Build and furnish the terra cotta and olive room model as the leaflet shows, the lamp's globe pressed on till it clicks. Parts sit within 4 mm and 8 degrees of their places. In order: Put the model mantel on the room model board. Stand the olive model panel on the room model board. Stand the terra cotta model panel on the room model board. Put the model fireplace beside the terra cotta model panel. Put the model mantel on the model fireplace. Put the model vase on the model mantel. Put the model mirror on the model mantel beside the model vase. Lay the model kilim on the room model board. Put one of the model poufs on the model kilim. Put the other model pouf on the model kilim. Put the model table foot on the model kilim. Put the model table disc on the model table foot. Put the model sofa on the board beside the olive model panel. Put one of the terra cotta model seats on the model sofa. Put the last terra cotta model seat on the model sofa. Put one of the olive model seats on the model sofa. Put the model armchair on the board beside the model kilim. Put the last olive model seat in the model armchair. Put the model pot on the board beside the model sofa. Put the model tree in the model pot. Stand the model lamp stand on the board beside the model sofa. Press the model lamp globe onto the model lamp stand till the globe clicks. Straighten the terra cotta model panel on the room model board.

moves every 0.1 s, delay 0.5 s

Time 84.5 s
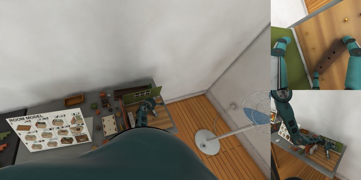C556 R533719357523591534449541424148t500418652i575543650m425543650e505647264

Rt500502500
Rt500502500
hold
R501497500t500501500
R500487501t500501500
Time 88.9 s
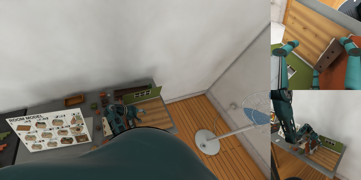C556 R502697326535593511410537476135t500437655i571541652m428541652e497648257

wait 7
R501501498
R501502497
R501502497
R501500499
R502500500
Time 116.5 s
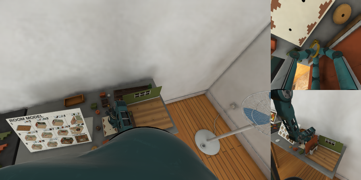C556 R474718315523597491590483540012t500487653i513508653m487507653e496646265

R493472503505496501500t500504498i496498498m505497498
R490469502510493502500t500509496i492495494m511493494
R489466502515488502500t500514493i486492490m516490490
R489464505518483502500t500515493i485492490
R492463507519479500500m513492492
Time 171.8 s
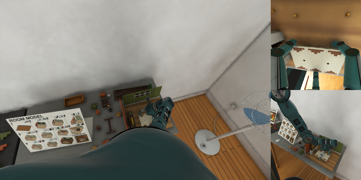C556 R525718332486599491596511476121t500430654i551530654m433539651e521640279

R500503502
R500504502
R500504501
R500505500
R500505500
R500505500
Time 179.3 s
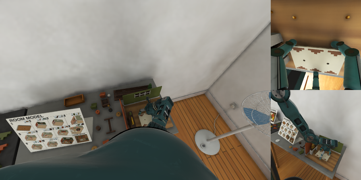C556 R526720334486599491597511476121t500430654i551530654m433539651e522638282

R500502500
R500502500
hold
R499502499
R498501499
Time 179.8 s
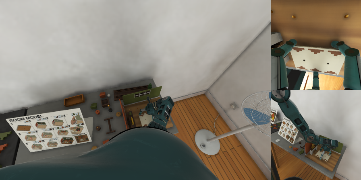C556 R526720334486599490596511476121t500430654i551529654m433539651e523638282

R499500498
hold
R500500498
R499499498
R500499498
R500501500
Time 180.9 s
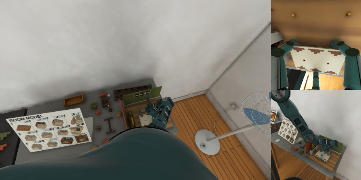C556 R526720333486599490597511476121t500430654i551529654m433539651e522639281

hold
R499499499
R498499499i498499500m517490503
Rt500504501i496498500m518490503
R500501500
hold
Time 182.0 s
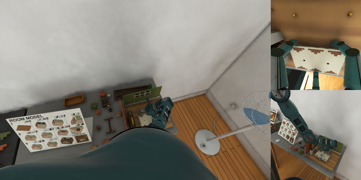C556 R526720333486599490597511476120t500430654i551529654m433539651e522639281

R499500500t500502500
Ri500500501m515491503
R500501501
R500502500i499499500m516491503
R500503500t500504501i497498500m518490503
R500502501
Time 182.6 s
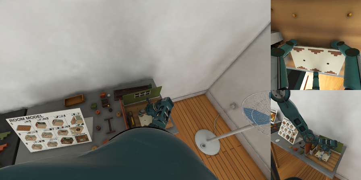C556 R525720333486599490597511476121t500430654i551529654m433539651e522639281

R498500501i498499501
R498500500t500503500i500500501m516491503
R499501499t500502500
R500502499t500503500i498499500m517490503
R500503499i498499501
hold
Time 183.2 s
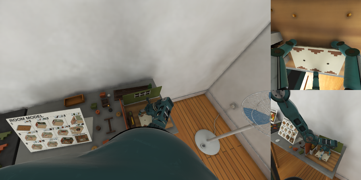C556 R526720333487599491597511476120t500430654i550529654m433539651e522639281

R499501500t500503501m516491503
R499500500
R500501500
Rt500504500i497498500m518490503
R500502500
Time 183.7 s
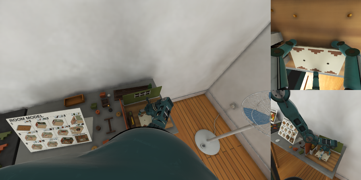C556 R525720333487599491597511476121t500430654i551530654m433539651e522639281

hold
R499501500t500504501
R499500501
R499499503t500502501i500500501m516491503
R499499502m515491503
R500499502
R500499502t500504500i497498500m517490503
R500500501i496498500m518490503
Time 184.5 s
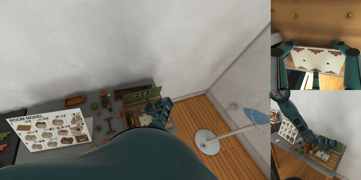C556 R525720333487599491597511476120t500430654i551529654m433538651e521639281

R500501500
R500502500t500504501
R500502500
R500503499
R500502499
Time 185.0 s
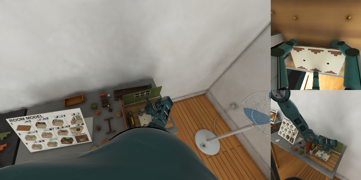C556 R525720334486599490597511476121t500430654i552530654m433538651e522638282

R500501498t500502501i500500501m516491503
R501500498i501500501m515491503
Rt500501500i501501501m514492503
R502500500t500504500i498499500m517490503
R503499500i496498500m518490503
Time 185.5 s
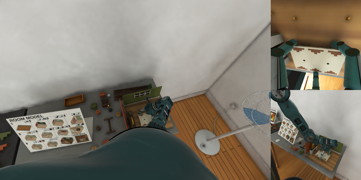C556 R525720335486599491597511476120t500430654i550529654m433539651e522638283

hold
R502499501t500504501
hold
hold
R500501500
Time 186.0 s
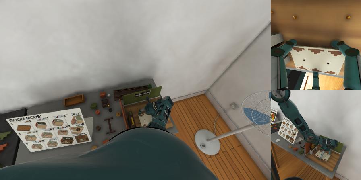C556 R526720334486599490597511477121t500430654i551530654m433538651e522638283

hold
R500502500
R500502500
R500502500i498499501m517490503
R499502499t500503500i500500501m516491503
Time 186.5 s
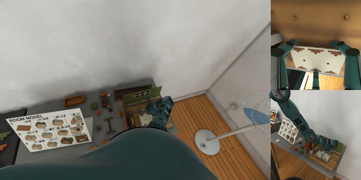C556 R526720334486599490596511476120t500430654i551529654m433539651e523638283

R499501498t500502500
R500500498t500501500i501501501m515491503
R500500499
R501499499t500503500i498499500m516491503
R501499498t500504501i496498500m518490503
R501501498t500505501
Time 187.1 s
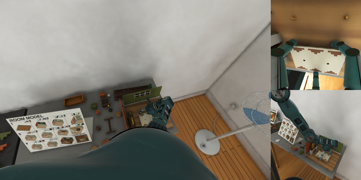C556 R526720334486599491597511476121t500430654i551529654m433539651e523638283

hold
R500502500
hold
R499501500
R498501501
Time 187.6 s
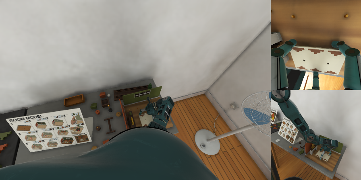C556 R527720333486599490597511476121t500430654i551529654m433538651e523638282

R499500499t500503500i499499501m516490503
Rt500502500i500500501m516491503
R499499499t500501500i500500501m515491503
R500498498t500502501m516491503
R501499498t500504501i497498500m517490503
R501501500t500505501i495497500m518490503
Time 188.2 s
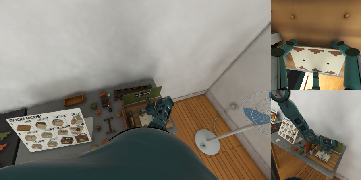C556 R526720334486599491597511476121t500430654i551529654m433539651e522638282

R500502501
R499502501
R499502500
hold
R498501499
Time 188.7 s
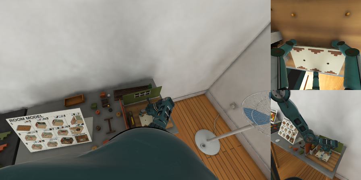C556 R527720333486599490596511476121t500430654i551530654m433538652e522639282

R498500498
hold
R498499499
R498498498
R500500499
R501502500
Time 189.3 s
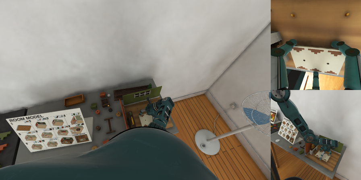C556 R526720333486599491597511476121t500430654i551530654m433538651e522639281

hold
R500502500
R500502501t500503500i498499501m517490503
hold
Rt500502500i501500501m516491503
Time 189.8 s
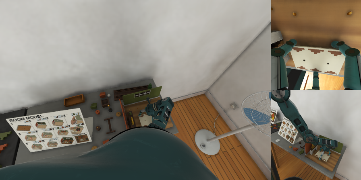C556 R526720332486599490597511476120t500430654i551529654m433539651e522639281

Rt500501501i502501501m514492503
Ri503502501
Rt500501500m513493503
R501499501t500503500i500500501m515491503
R501495501t500505500i498499500m518490503
R501494500t500505501i496497500
R500496499m518489503
hold
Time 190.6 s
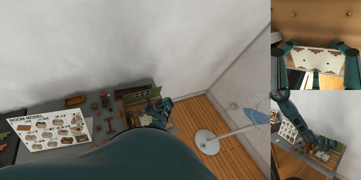C556 R526720333487599491597511476121t500429654i550529654m433539651e522639281

hold
hold
R499500501
R496501502
R495501503
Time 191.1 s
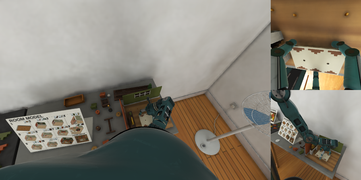C556 R526718332486599490596511476121t500430654i551530654m433539652e522639280

R497502502
R499503501
R500504500
R500505500
R500505500
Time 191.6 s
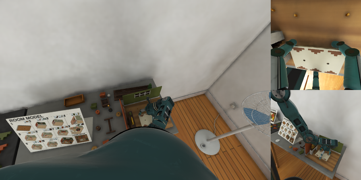C556 R525719333486599490597511476121t500430654i551530654m433539652e521639281

R500499499
R499499499
hold
hold
hold
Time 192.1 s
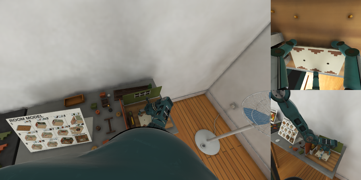C556 R525720334486599491597511476120t500430654i550529654m433539652e522639282

hold
R500500499501500500500
R499501498504500501500
R499502497506499501500
R499501496
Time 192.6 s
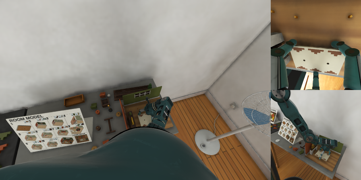C556 R525720333486599490597511476121t500430654i551529654m433539652e521639281

R498501496501500500500
R500501498
hold
R502501501
R502501502
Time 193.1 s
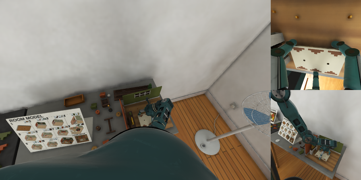C556 R524720333486599496597513478121t500430654i551530654m433538652e520641277

R502501503
R500501503
R499502503
R498502502
R497502501
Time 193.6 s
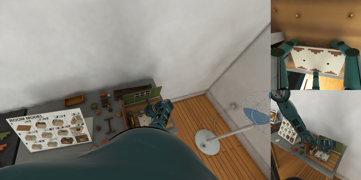C556 R525720332486599496597513478121t500430654i551529654m433538651e520641277

R497501499
R497501498
R498501497
R500501497
R501501498
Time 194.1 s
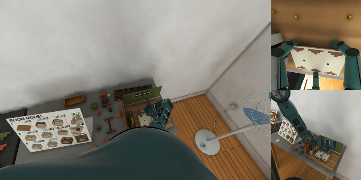C556 R524721333486599496597513478121t500430654i551529654m433538651e520641278

R502502500
R502503501
R502505501
R502508500
R500500500t500502500i501500501m516491503
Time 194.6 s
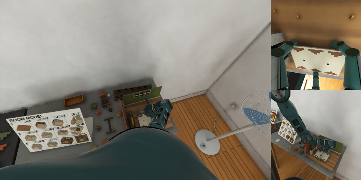C556 R524721333486599496597513478120t500430654i551529654m433538652e520641277

R500499499499500501500t500501500i503502501m515491503
hold
hold
hold
hold
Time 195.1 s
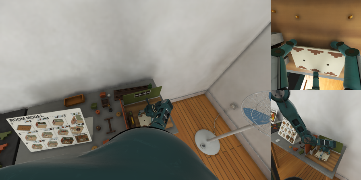C556 R525721334487599498597513478119t500430654i549528653m433538652e520641278

R501495501
R501490501t500504501i497499501m517490503
R500492500t500505501m518490503
R500497500
Ri496498500
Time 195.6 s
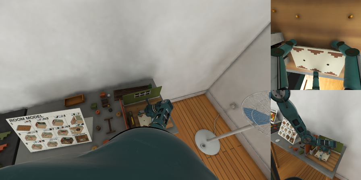C556 R524721333486599497597513478121t500429654i551529654m433538652e520641277

hold
R500500500500501501500
R503500499501504503500
R506501499503508505500
R505502498503508505500
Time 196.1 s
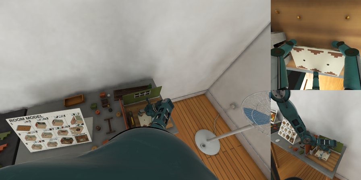C556 R524718333486599497597513478121t500430654i551530654m434538652e520641276

R501504499
R499505500
R499505500
R500505500
R500504500
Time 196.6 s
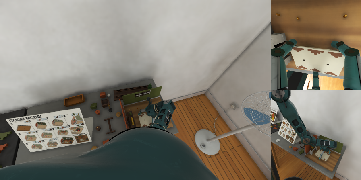C556 R526718333480598501594519471120t500430654i550529654m434538652e521642274

R500500499
R500499500t500504500i499500501m517490503
hold
hold
hold
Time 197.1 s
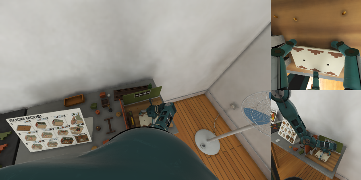C556 R526721333479598502593520469120t500430654i550529654m433538652e522641275

hold
R499495499
R499491499
R500493500
Rt500504501i496498500m518490503
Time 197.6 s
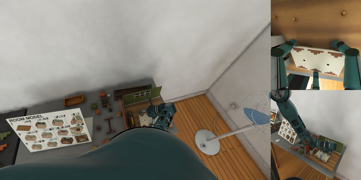C556 R526720333479598502593520469121t500430654i551529654m434538652e521642275

hold
R500500500
R500500500500500499500
R498501499501502496500
R495503498502505492500
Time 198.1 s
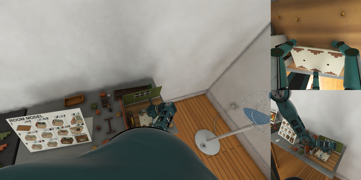C556 R526718332479598502593520469121t500430654i551530654m434538652e521642274

R494503497502506490500t500503501i499499501m517490503
R496503498501505493500
R499504500501502497500
R500505500t500505500i496498500m518490503
R500506500
R500506500
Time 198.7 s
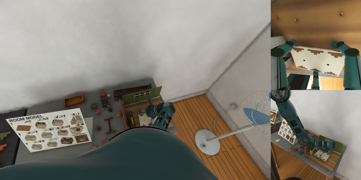C556 R525719332487599504593513465120t500430654i550529654m434538652e515645268

R500505500
R500504499
R500504499
R500500500
Rt500503501i499499500m516490503
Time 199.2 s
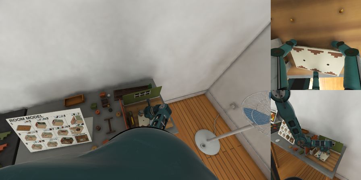C556 R524721332492600505592509463120t500430654i551529654m433538652e514645267

hold
hold
hold
hold
R500499500
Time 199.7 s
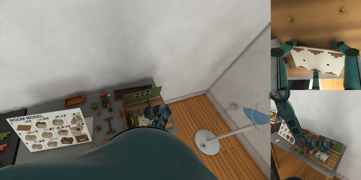C556 R524722332492600505592509463120t500430654i551529654m434538652e515645268

R499495499
R499490499
R499488499
R500489499
R500493500
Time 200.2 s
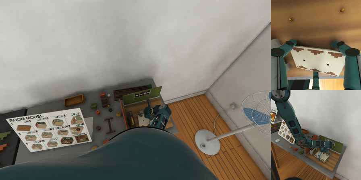C556 R524722332492600505592509463121t500430654i551529654m434538652e515645267

hold
hold
hold
R501500501
R503501502499500500500
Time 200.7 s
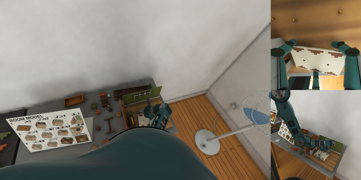C556 R524717331492600506592509463121t500430654i551529654m434538652e514646266

R505502503
R505502504
R504502503499499500500
R502503502
R500504500500500500500
R500505499
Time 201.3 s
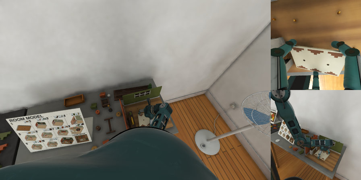C556 R525717332492600505592509463121t500430654i551529654m434538652e515645267

R500505499
R500505501
R500505501
R500504501
R500504500
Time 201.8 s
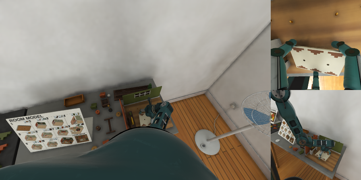C556 R526719333492600504593509463121t500430654i551529654m434538652e516645269

R500505500
R501506500
R500499500
R500499500
hold
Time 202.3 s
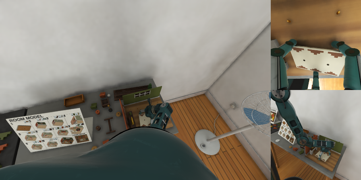C556 R526722333492600504592509463121t500430654i551529654m434538652e516644270

hold
hold
hold
R501499500
R501497499499499500500
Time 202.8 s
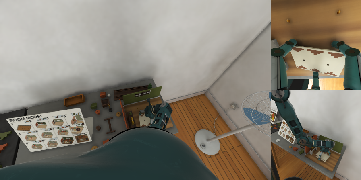C556 R526722333492600504593509463121t500429654i551530654m434538652e516644270

R501495498499497499500
R501496497498495498500
R502499496497494497500
R502500496497493496500
R502502496497493496500
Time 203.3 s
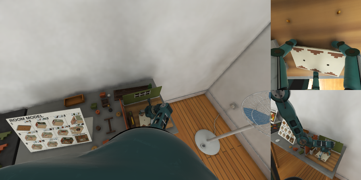C556 R526722333492600504593509463121t500429654i551530654m434538652e517644270

R502503497498495497500
R502503498499497499500
R501503499499498499500
R500503499
R499503500
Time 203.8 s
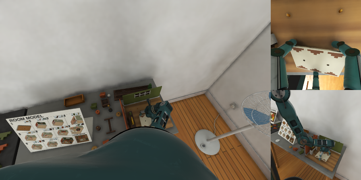C556 R527721331497600499596503473121t500429654i551530654m434538652e516644272

hold
R500500500i497498501m517490503
hold
R500500500
hold
